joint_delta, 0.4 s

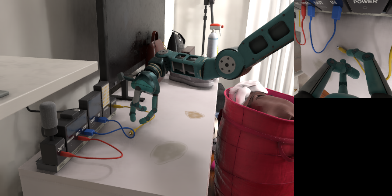R joints 60 42 49 70 -97 88, 479 -340 45, 39 30 -87, -69 -53 -49, 30, tips 0 30 107, 17 10 152, -17 10 152. Torso joints 617. Base. Camera 688 456 405, -28 -90 -33, -96 30 0

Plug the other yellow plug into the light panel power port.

R493549363490504411499t500500500i500500499m500500500 B500500500
